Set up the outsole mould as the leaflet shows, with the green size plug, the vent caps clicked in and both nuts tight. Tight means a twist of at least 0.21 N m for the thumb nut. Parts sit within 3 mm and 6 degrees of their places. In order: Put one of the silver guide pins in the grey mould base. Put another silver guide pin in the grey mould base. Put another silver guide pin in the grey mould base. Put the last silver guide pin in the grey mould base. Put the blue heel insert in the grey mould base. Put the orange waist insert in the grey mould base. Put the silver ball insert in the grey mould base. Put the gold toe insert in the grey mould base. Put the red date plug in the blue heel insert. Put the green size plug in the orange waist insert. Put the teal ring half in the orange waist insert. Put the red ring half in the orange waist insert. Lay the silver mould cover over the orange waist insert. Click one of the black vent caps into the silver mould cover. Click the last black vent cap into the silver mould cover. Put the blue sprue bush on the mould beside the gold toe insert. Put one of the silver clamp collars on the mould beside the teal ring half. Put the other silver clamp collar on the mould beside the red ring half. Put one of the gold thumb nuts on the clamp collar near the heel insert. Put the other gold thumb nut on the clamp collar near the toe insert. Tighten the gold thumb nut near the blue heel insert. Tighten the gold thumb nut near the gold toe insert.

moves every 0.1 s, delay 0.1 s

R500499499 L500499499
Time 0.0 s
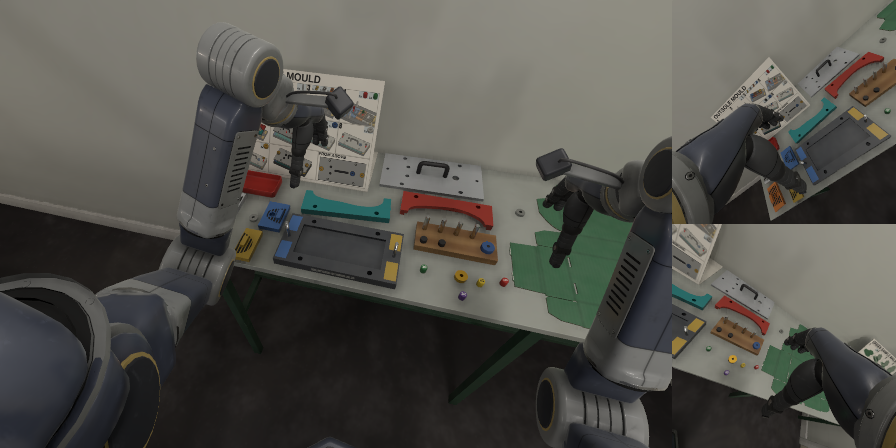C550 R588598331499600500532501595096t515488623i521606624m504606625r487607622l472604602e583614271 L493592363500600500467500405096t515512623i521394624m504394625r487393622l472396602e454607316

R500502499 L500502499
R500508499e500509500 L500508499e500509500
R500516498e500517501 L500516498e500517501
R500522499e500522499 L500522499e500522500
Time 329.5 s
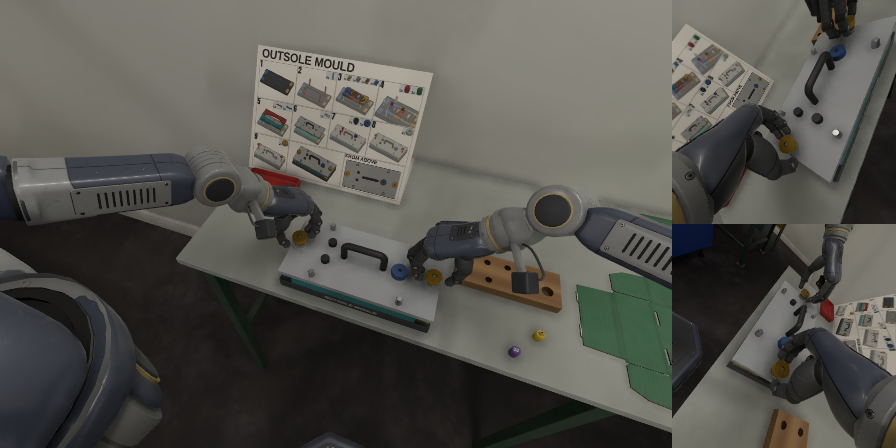C550 R551631329500600499404500529037t515521624i524573626m506573625r490540566l479539560e624560266 L486631351500600500421499438038t515480624i524427625m506426625r490460566l479461560e400554301

R500500499500470500500 L501499499500470500500
R499500499500469499500 L500499500500469500500
R499500499500464499500e476505528 L500500500500463500500
R500500499500455500500 L500499500501454500500
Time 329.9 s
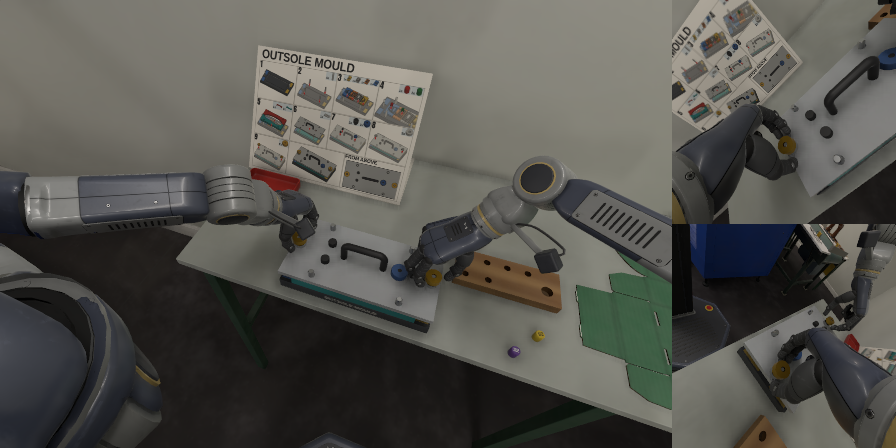C550 R551631329501600499402501482037t515521624i524573626m506573625r490540566l479539560e619567273 L486632351500600499457499410038t515480624i524427625m506426625r490460566l479461560e401560303

R501500499500448500500e459498538 L500499500501447500500e539532534
R500500499500445499500 L501500499500444501500
R500499500500457499500 L500500499500457501500e542521528
R500500499500479499500 L500501498500480501500
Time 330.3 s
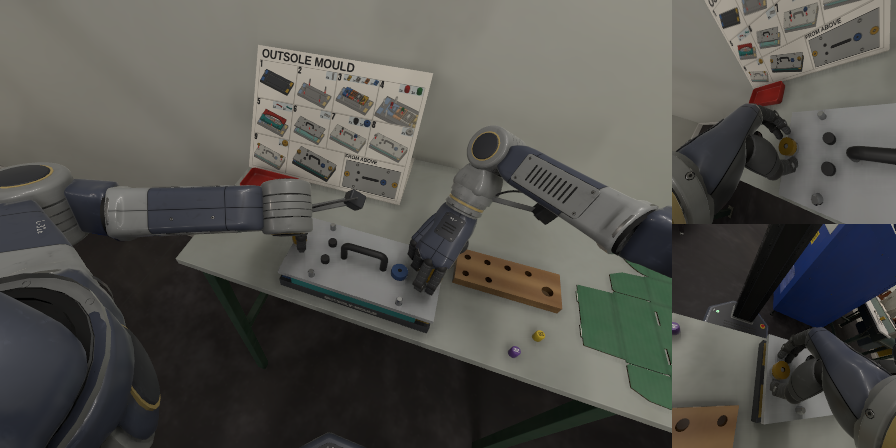C550 R551631329500600500441500419037t515521624i524573626m506573625r490540566l479539560e602566287 L487631351501600500532500405038t515480625i524427625m506426625r490460566l479461560e415574315

R501501498 L500501497500495501500
hold
hold
Rt500504500i500495500m500496500 L500500500t500495500i499504500m500504500
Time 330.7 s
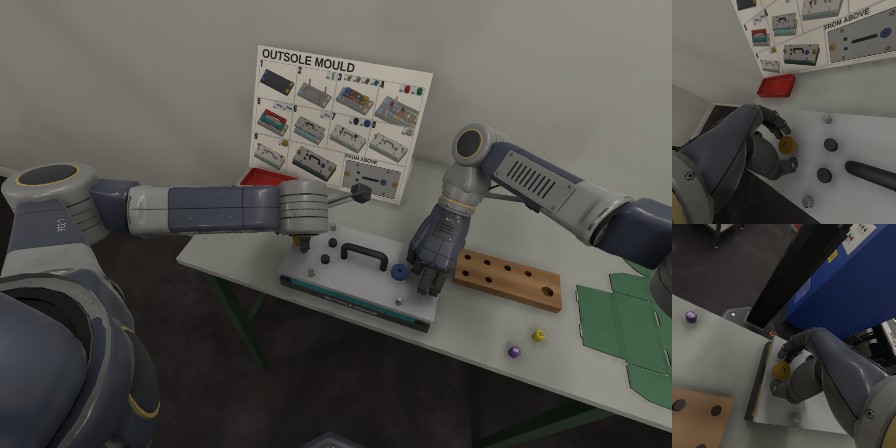C550 R551632329501600500450501413037t515521624i524573626m506573625r490540566l479539560e598566290 L487632350501600500542500409038t515480625i524427625m506426625r490460566l479461560e420576319

Rt500505500i500489500m500490500 Lt500492500i500508500m500508500
Rt500505500i500494500m500495500 Lt501491498i499504499m500504499r500500499l500500499
Rt500505500i500494500m500495500 Lt500498500i500503500m500502500r500499500l500499500
Rt500504500i500499500m500501500 Li500502500m500502500l500500501
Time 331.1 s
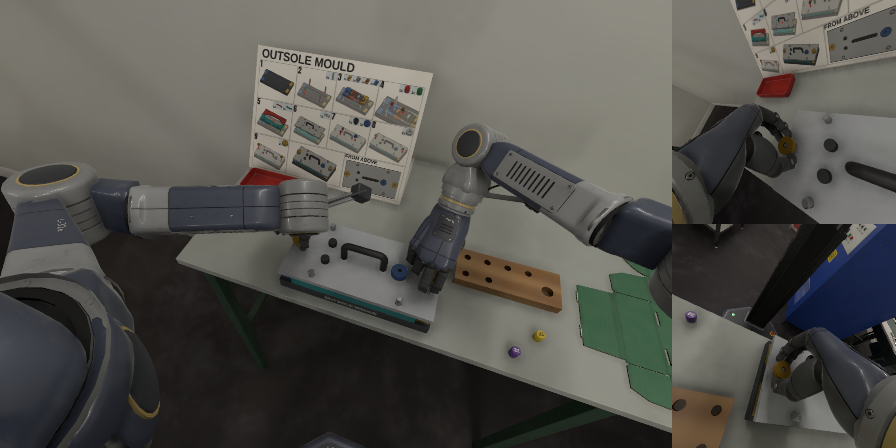C550 R551632329501600500450501414026t515525624i524566626m506567625r490540566l479539560e598566290 L487632350500600500541500409027t515474624i524433625m506432625r490460566l479461559e420576319

Rt500501500i500498500m500499500 Lt501488498i500506499m500506499r500500499l500500499
Rt501511497i499493498m500494498r500500499l500500499 Lt502476493i499511497m500511496r500500497l500500497
Rt502521493i498488496m499488495r500500497l500500497 Lt503470488i498514495m500512494l501500497
Rm499489496l501500497 Lm500511495r500500497l501499497
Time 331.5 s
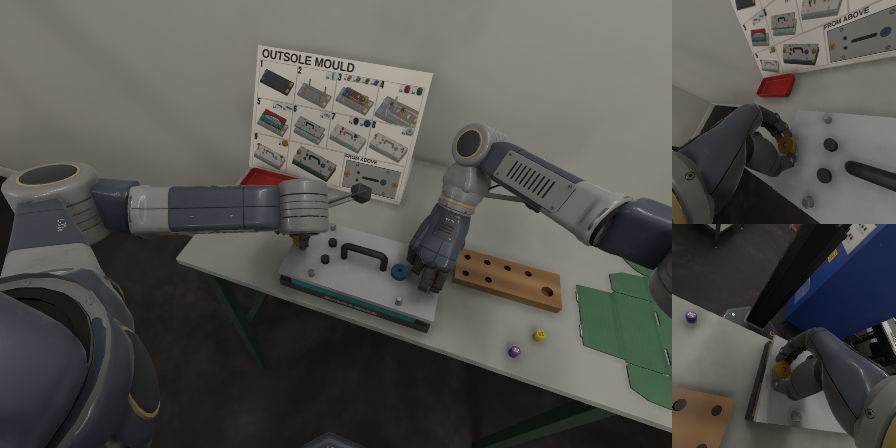C550 R551632329501600500450501414022t515528624i524565626m506566625r490540565l479539559e597566290 L487632350500600500541500409022t515472624i524435625m506436624r490460564l479461558e420576319

Ri498488496m500489496r500500497e499504500 Lt503470488i498515495m499513495r500500497
Rt502520494m500489496r500500497l501501498e500514497 Ll500500498
Rl500500498e499519497 Lr500500497l500500498
Rr500500497l500500498e498518497 Lt503471489i497514496m500512495l500500498
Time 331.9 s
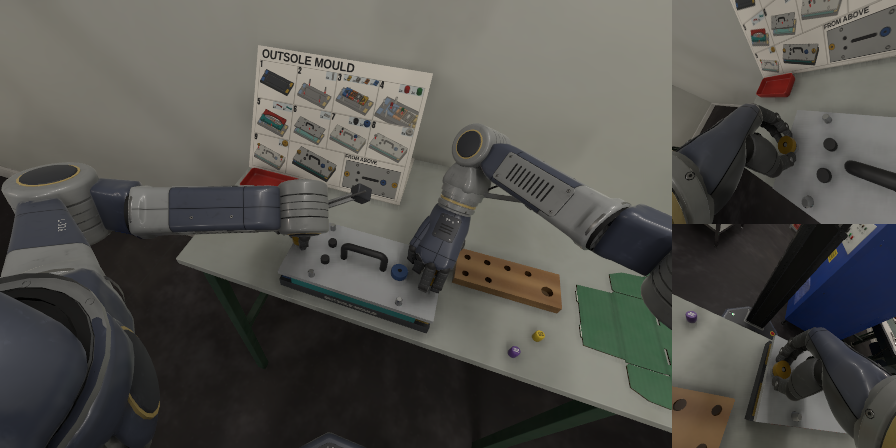C550 R551632329501600500450501414021t515528624i524564625m506565625r490540561l479540556e598569290 L487632350500600500541500409021t515472624i525436625m505436624r490460561l479460555e420576319

R500499499500509500500r500500497l500500498 L500499500500508500500t503473490i497513496m500511496r500499497l500499498
R500499499500530500500 L500499500500530500500l500499498e474485484
R500500499500548500500m500489496r500501498l500501498 L500499499500548500500t502474491i498512496m500510496r500499498
R500500499501554500500t502521493i498488496l500501498 L500499499500554500500t502475491m500509496r499499498l500499499e458472466
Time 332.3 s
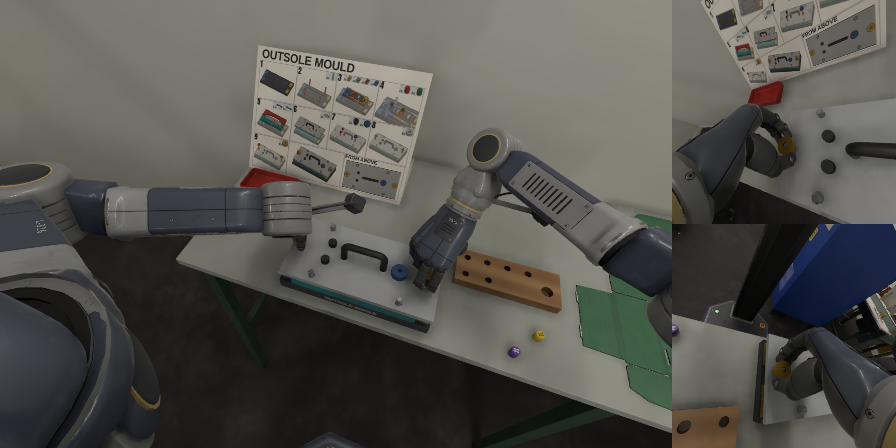C550 R551632329501600500426501433021t515529624i524564625m506565625r491540558l479540553e602575286 L487632351500600499513499401021t516472624i523436625m505437624r490459558l479459552e415573316

R500499499501551500500t502523492i498487496m500488495r499501498 L501500499500552500500t501476492i499512497l500499499e469466472
R501499499500542501500t502522492r499501499l500501499 L501500498500543499500m500508497r499499499
R501499499500535501500t502522493r499501499l500501499 L501500498500536499500t501477492r500499499e493464491
R501499499500532500500t502521493i498488496m500489496r500502499 L501500498500532499500t501479493i498511496e504454501
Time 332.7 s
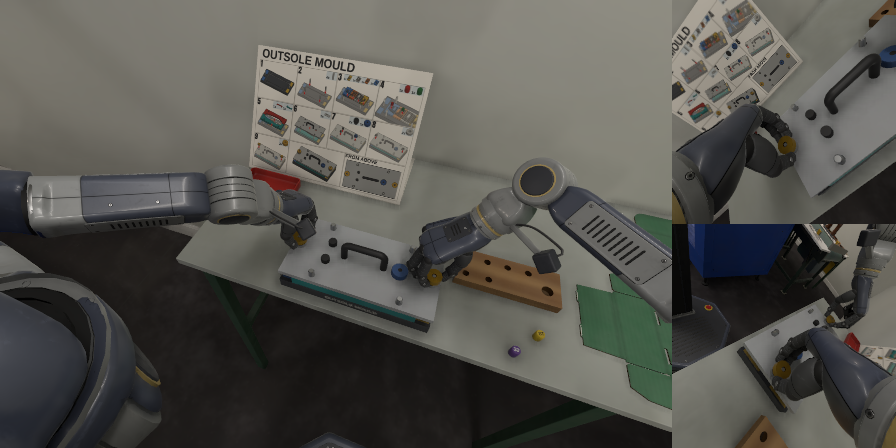C550 R551632329501600499400501497020t515529624i524564625m506565625r490542557l478541552e617581271 L487632351499600499445499416021t515472624i524435625m505436624r490458556l478458551e402560304

R501499499501529501500 L500500498500528499500t502480494m501508497
R501499499501525501500t502519494 L500499499500525500500r500499500
R501499499500523500500i497489496m499490496 L500499499500524500500t502479494m500509497
R500499499500523500500t502518495i497489497 L501500499500524500500t501483495i498510497m500507497e495526499
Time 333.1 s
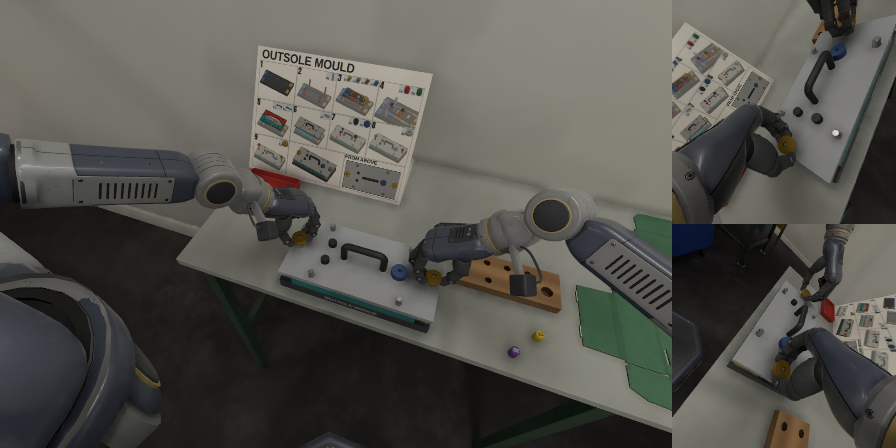C550 R550632329500600499407500538021t515529624i525564625m507565625r490543556l478542551e622583261 L486632351499600500416499446021t515472624i524435625m506436624r490457556l478458551e403545304

R501499499500525499500t502517495 L500500498500525500500t501484495i498509497m500505498
R501500499500531499500e504501492 L500499498500531500500
R501500499500537500500 L501499498500537500500t501483495i499510497m500506498
R501500499500540500500m500491497 L501499498500540500500t501481494i499513497m500509497e515524517
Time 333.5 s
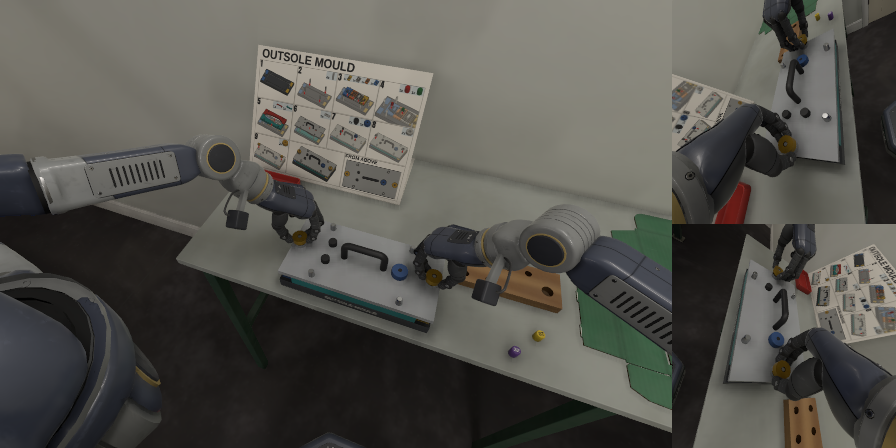C550 R550632329500600499432501573021t516529624i524564626m506565625r490543556l478542551e625582257 L487632351500600500401499485021t515471624i523434625m506436624r490457556l478458551e402558303

R501500499499542500500 L501499498500542500500
R501500499500544500500 L500499498500544500500e529509528
R502500499501548500500t501516495i498490497 L500500497500548501500t502481494i498511496
R502500499500552500500 L500500497500553501500t502482495m500508497e543500533
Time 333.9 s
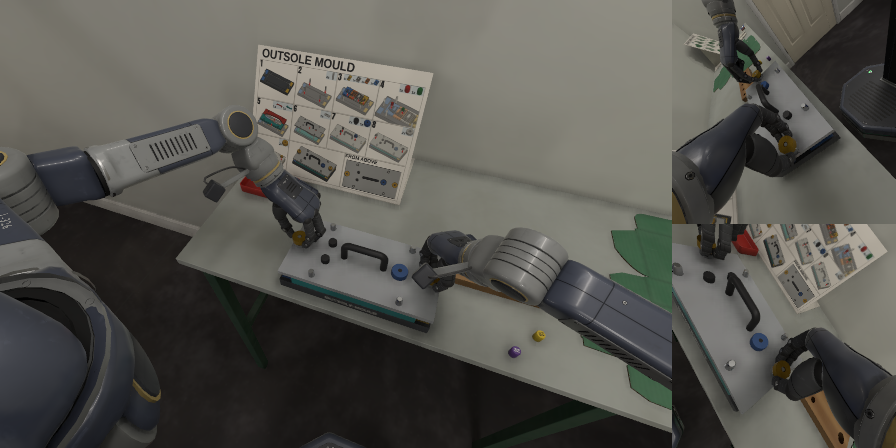C550 R550632329499600499490501599021t516529624i524564626m506565625r490543556l478542551e622587260 L487632351500600500412500548021t514471624i524435626m506436625r490457556l478458551e410566312

R501500499500555500500m500492497 L499500497500555501500
R501500499500554499500e455514537 L499499498500554501500t503479494i498511497e545494527
R501499498500537499500t501518495i498490497 L499499498500536501500t504476492i498512496m499509496
R501499497500515499500 L499499498500514501500
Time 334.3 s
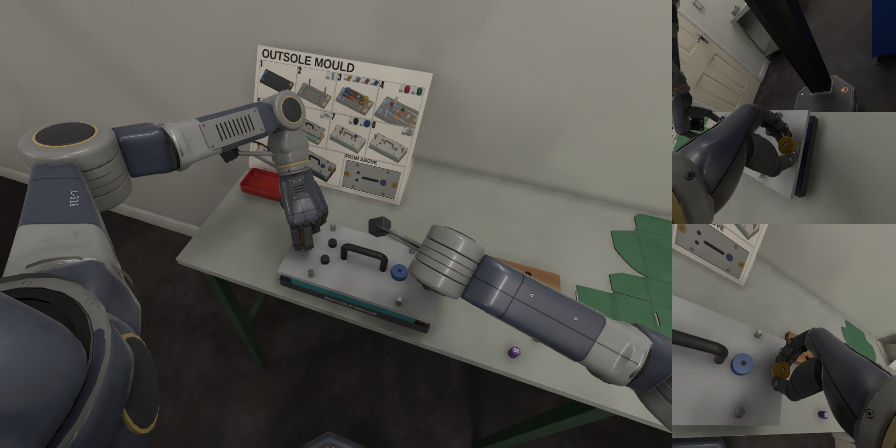C550 R550632329499600500562501578021t515528624i524563626m505564625r490543556l478542551e605596273 L487632351500600500473500596021t514472624i524435625m506437625r490457556l478458551e428566325

Lt503482494i498510497m500506497
Lt503480494i498511497m500507498
Rt500515496i498491497m501493498 Lt503482494i499510497
Rt500506499i499496499m500497499 Lt501492498i500504499m500503499
Rt500499500i500501500m500501500 Lt500501500i500499500m500500499
R501500498t500498500i500502500m499502500 Lt500502500i500498500m500498500
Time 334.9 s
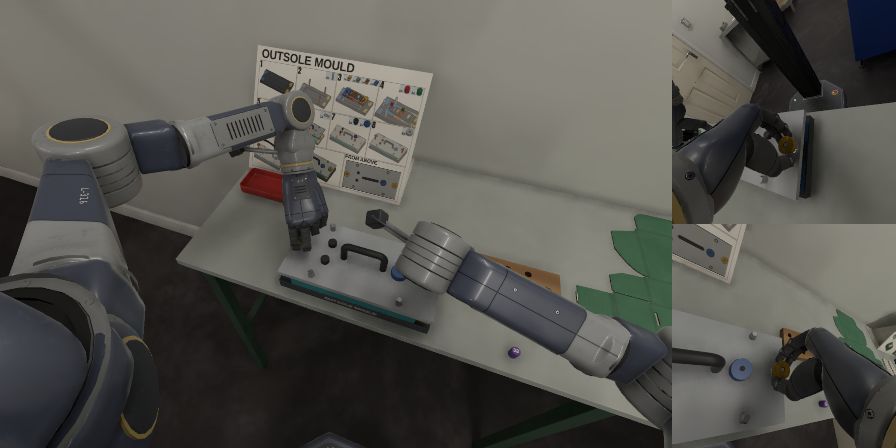C550 R550632329499600501568500574022t516527624i524564626m506565625r490543556l478542551e601597275 L487632351500600500478500598022t515473624i524435625m505437625r490457556l478458551e431565327

Rt500497500i500503500m500503500 Lt500502500i500497500m500497500
Rt500496500i500503500m500504500 Lt500503500i500496500m500496500
Rt499494500i499508500m500506500r500498504l501498502 Lt501506500i500494500m500493500r500502503l501502502
Rt499496500m500505500r500499503l501497503 Lr500501503l501502503
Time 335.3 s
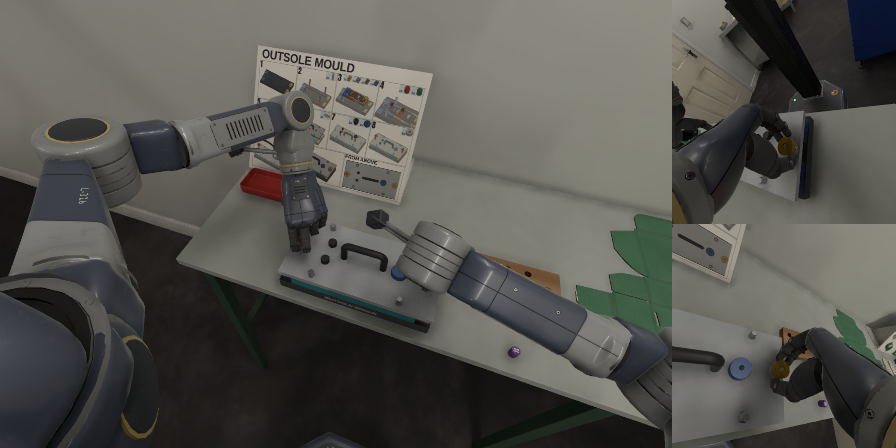C550 R550632329499600500567500574030t516523624i524568626m505569625r490543556l478542551e601597276 L487632351500600500478500598030t514476624i524431625m505433624r490457556l478458551e431565327

Ri500504500m501504500r500498507l500498505 Lt501503500i500497500m501496501r500502506l501502506
Ri500500499 Lr500500504
R500499499r500500504l500500503 Lr500501503l500501503
Rr500500502 Lm500499500r500500502l500500502
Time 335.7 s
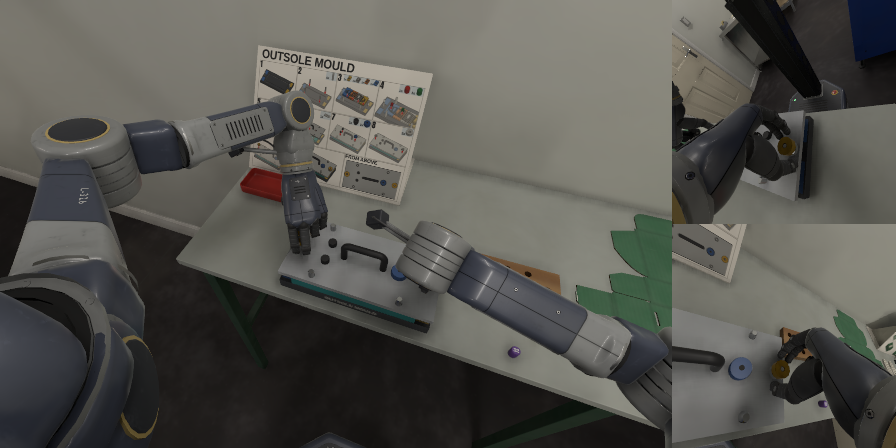C550 R550632329499600500567500574038t515520624i524573625m506573625r490541563l478539556e602597276 L487632351500600500478500597038t515480624i524427625m506427625r490459562l479461557e431565327

Rr500500502l501500502 Lt500499500r500500502l500500502e502511500
Lr500500502e500516498
R500500499500487500500r500500502l500500502 L500500499500488500500r500500502
R500499499500465500500e530490479 L500500499500466500500l500500501e474507486
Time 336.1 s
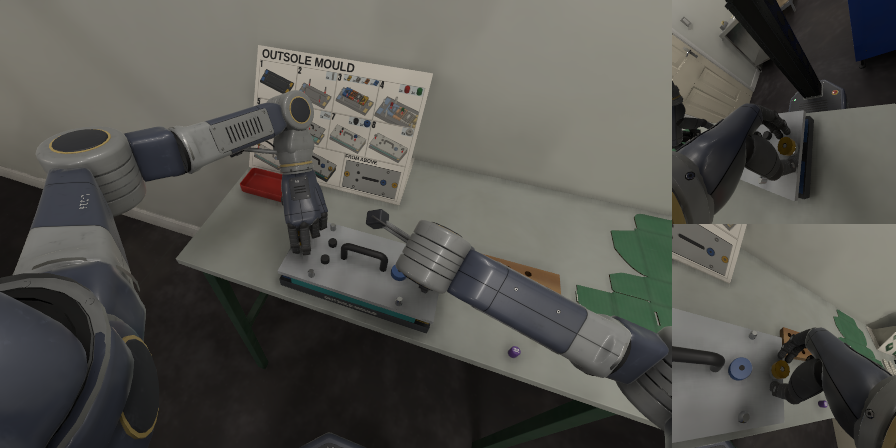C550 R550632329499600500565500576038t515520624i524573625m506574625r490541565l479539558e601596276 L487632351500600500476500597038t515480624i524427625m506426625r490459564l479461559e431569326

R501499499500450500500l500500501 L500499499500450500500r500501501
R501499497500446500500e541483462 L500499498501445500500r500501501
R500499497500447501500 L500499498501447500500
R500499499500451501500e528471477 L500499499500452499500
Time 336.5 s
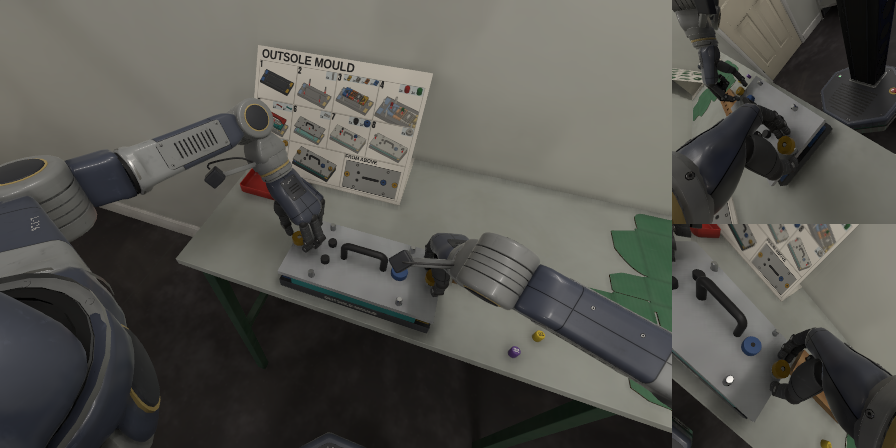C550 R550632329500600499498501600038t515520624i524573625m506574625r490541566l479539559e616591264 L487632351499600500417499556038t515479624i524427625m506426625r490460566l478461560e416572317

R501500500500455501500 L500499500500455499500
R501499500500459501500 L500499499500458499500
R501499500501461501500 L500499498500461499500
R501498500501463501500 L500499498500463500500e486483486
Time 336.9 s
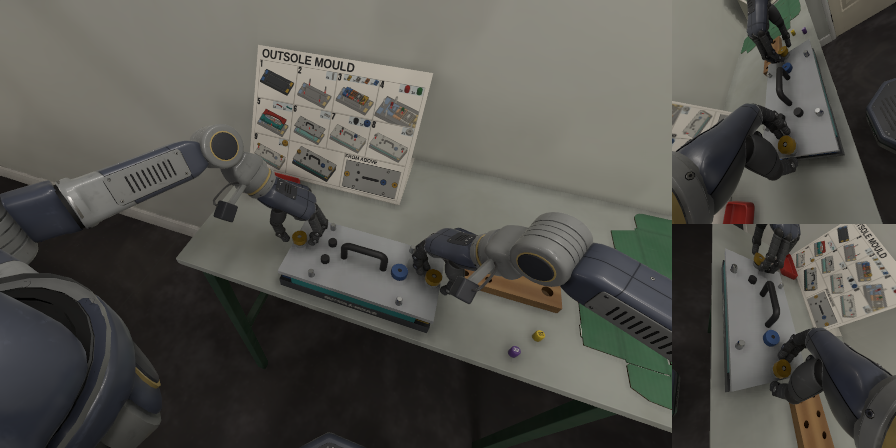C550 R550632329501600498437502578038t515520624i524573625m506574625r490541566l479539559e625580258 L487632351500600499400500492038t515479624i524427625m506426625r490460566l478461560e403574303

R500498500500466501500 L500499499501466500500
R500499499500468501500e492504512 L500499499501468500500e496474498
R500500499500469501500 L501500498500469500500
R500500499500468500500 L501500498499469500500
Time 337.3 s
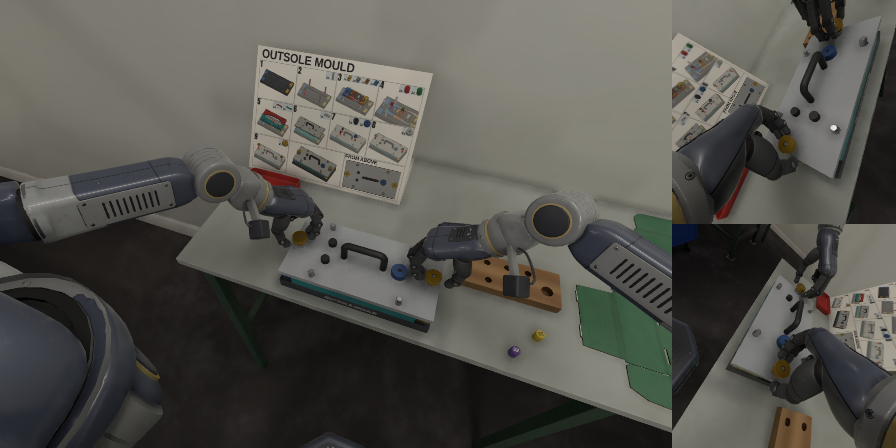C550 R551632329500600499407501537038t515520624i524573625m506574625r490541566l479539559e624580261 L486632351499600500417499445038t515479624i524427625m506426625r490460566l478461560e399565299

R500500499500467500500e485500523 L501499499500467499500
R500499499500466500500 L500499500501466500500
R500499499501462500500 L500499500500462500500e514527513
R500500499501454500500e471490537 L500499500500454500500
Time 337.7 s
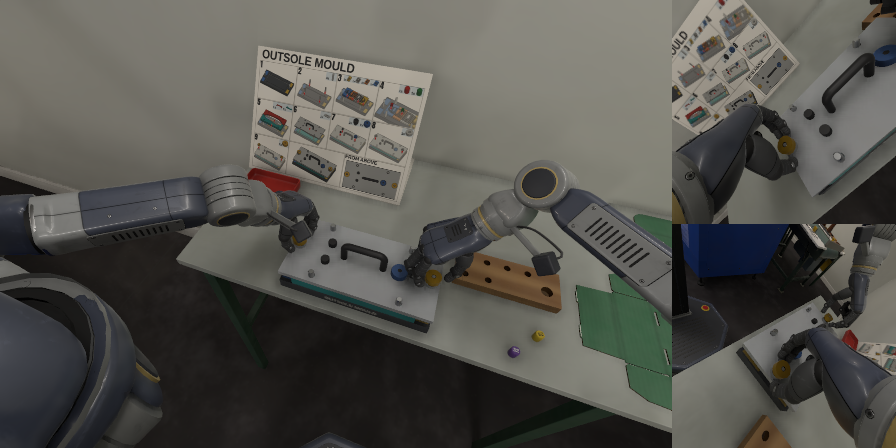C550 R551632329501600499401501486038t515520624i524573625m506574625r490541566l479539559e617581270 L486632351500600499454499411038t515479624i524427625m506426625r490460566l478461560e400568300

R500500499500448500500e464481542 L500499500500447501500
R500500500500446499500 L500499500500444501500
R500499500500454499500e462486530 L500500498501453501500e546523530
R500499499500475500500 L500500497501474501500
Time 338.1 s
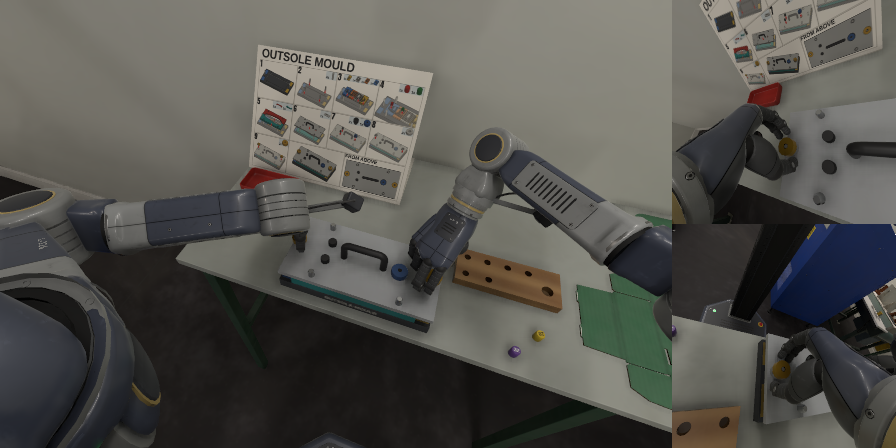C550 R551632329500600500438500421038t515520624i524573625m506574625r490541566l479539559e603574285 L487632351501600500529500404038t515479624i524427625m506426625r490460566l478461560e414581312

R501499498
L500499498499499501500
R501500498500500499500t500507500i500494500m500493500 Lt500493500i500506500m500507500
Rt500503500i500497501m500497500 Lt500498500i500501500m500501500
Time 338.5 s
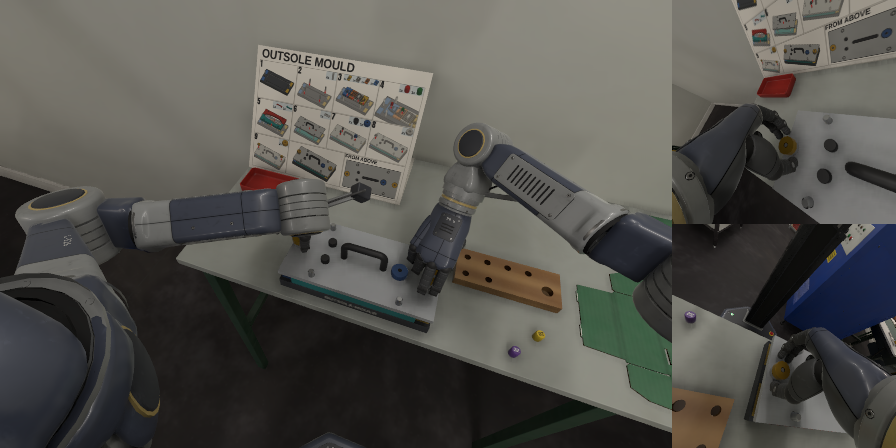C550 R551631329500600500449500414038t515520624i524573625m506573625r490541566l479539559e598572289 L487632351501600500542500409037t515479624i524427625m506427625r490460566l478461560e420584316

Rt500511498i500496500m500495499r500500498l500500499 L500500499t501489498i500505499m500505498r500500498l500500499
Rt500504500i500496500m500495500r500499500l501500500 Lt500496500i500505500m500505500r499500500l501500500
Rt500503500i500494500 Lt500502500i500504500m500504500r500500501
Rt500497500m500495500l500500501 Li500503501m500503501r500500501
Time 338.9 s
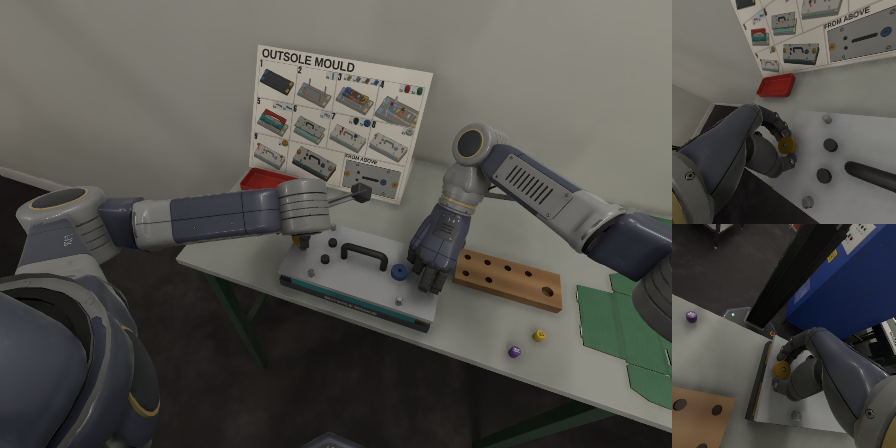C550 R551632329501600500450500414025t515527624i524567625m506567625r490540566l479539559e597572289 L487632350500600500542500409025t516474624i524433625m506433625r490460565l479461559e420584316

Rt501508498i500497499m500497498r500500499 Lt500495499i500502499m500501499
Rt502520494i499493497m499492496r500500497l500500498 Lt501485497i499506498m500505498r500500497l500500498
Rt503531489i498488495m499488494 Lt502478494i499509497m500508497l500500497
Rt502524492i498491497m499489496r500500497l501501497 Lt501479494i499509497m500509497r500500497
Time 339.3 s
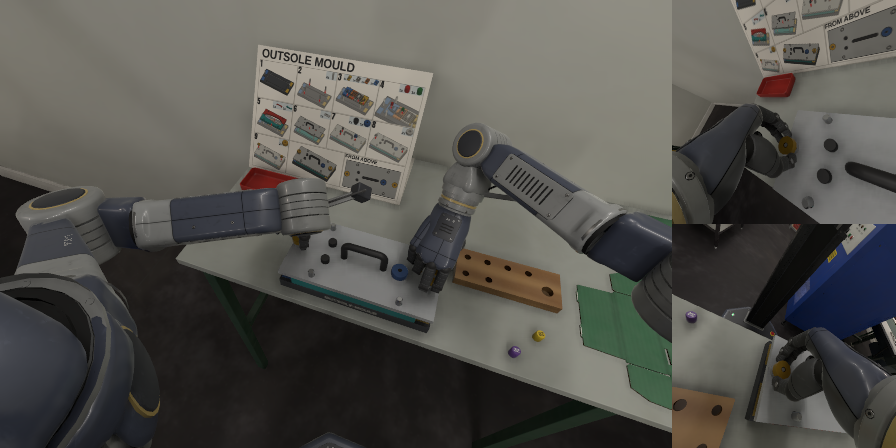C550 R551632329501600500450500414021t516529624i524564625m506565625r490540564l479539559e597572289 L487632350500600500542500409023t516473624i524435625m506435624r490460565l479461559e420584316

R500499499500509500500t501519494i499493498m500491497r500500497l501501497 L500499499500509500500t501479493i499510497r500500497l501500497
R499500498501530500500r500500497e523507483 L500499500500530500500i498511497m499510496r500500497e472485484
R499500498501548500500m500490496r500500497l500500498 L500500500500548500500i498510497r500500497l501499498
R500500499500554500500t501520493i499491497r500500497l500500498e539512463 L500500499500554500500t502476492i498511497m499511496r500500497l500500498e456471467
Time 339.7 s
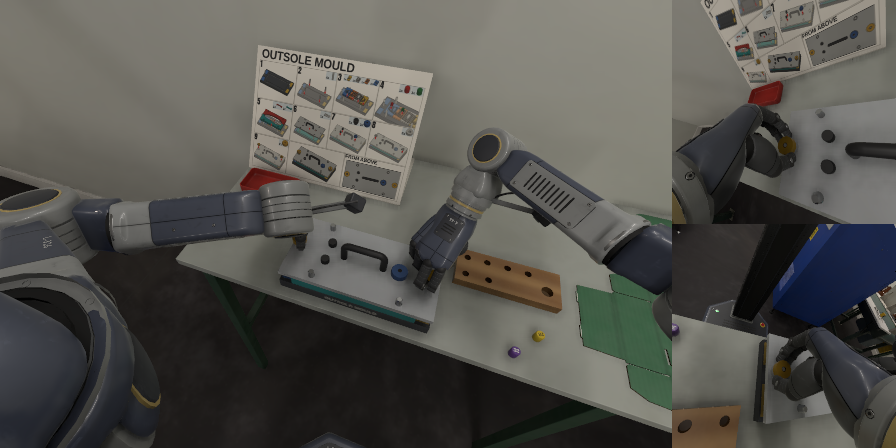C550 R551632329502600500426501433020t515529624i524564625m506566625r490540561l479540555e602574286 L487632351500600499513499401021t515472624i524436625m506436624r490460561l479461555e415581313

R500500499500551501500l500500498 L500499499500552500500t503472490i498512496m500512495l500500498
R500499499500544501500t501519494i498493498r500501498l500501498e527506467 L500500499500545499500t503471489i498514496m500513495r500499497l500500498e478467481
R500499500500538501500i498493498l500501498 L500500498500538499500i498514495l500499498e487460491
R500500500500534500500r499501499 L499500498500534499500
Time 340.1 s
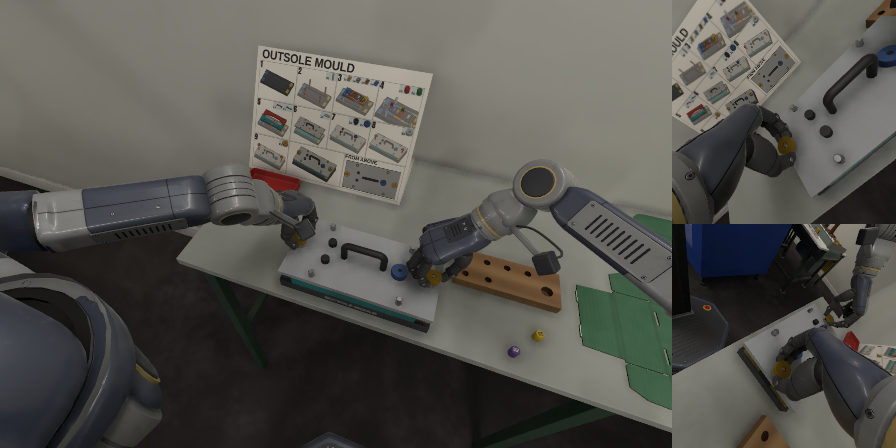C550 R551632329501600499400501499020t515529624i524564625m506566625r491540558l479540553e618578271 L487632351499600499444499417021t516471624i524436625m506436624r490460558l479460553e401568302

R500499500501531500500r499501499l500501499 L499500499500531499500t502473490r499499499l500499499
R500499500501530500500l500501499e512492484 L499500500500529499500t502474491i498513496m500513495l500499499
R501500500500530500500t502522492i499491497m500489495r500501499 L500500500500529500500t502475491m500512495r500498499e502506504
R501500500500530500500t502526490i499488496m499486494r500501499 L500500499500530500500t501476491i498512496l500499499
